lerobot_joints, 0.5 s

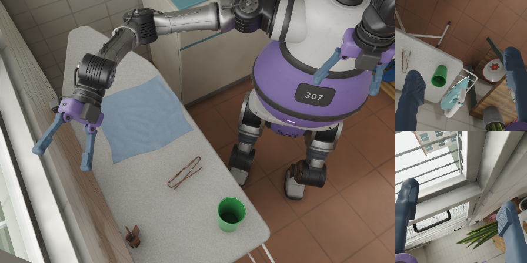R joints 66 73 -44 85 67 -39 -45, 655 -553 1208, 97 -2 -26, -21 53 -82, 100. L joints 146 6 -105 75 -35 98 -114, 377 -10 1295, 0 0 -100, 0 100 0, 100. Torso joints 233. Camera 891 -199 1829, -51 -13 -85, -25 97 0
{"right_j1.pos": 66.5, "right_j2.pos": 72.7, "right_j3.pos": -43.5, "right_j4.pos": 85.5, "right_j5.pos": 66.6, "right_j6.pos": -39.0, "right_j7.pos": -44.8, "right_grip.pos": 100, "left_j1.pos": 146.0, "left_j2.pos": 5.7, "left_j3.pos": -105.1, "left_j4.pos": 75.4, "left_j5.pos": -34.5, "left_j6.pos": 98.2, "left_j7.pos": -113.8, "left_grip.pos": 100, "t1.pos": 233.5}

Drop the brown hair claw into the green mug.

{"right_j1.pos": 85.0, "right_j2.pos": 60.4, "right_j3.pos": -60.3, "right_j4.pos": 70.5, "right_j5.pos": 81.2, "right_j6.pos": -63.2, "right_j7.pos": -27.5, "right_grip.pos": 100, "left_j1.pos": 146.0, "left_j2.pos": 5.7, "left_j3.pos": -105.1, "left_j4.pos": 75.4, "left_j5.pos": -34.5, "left_j6.pos": 98.2, "left_j7.pos": -113.8, "left_grip.pos": 100, "t1.pos": 234.0}
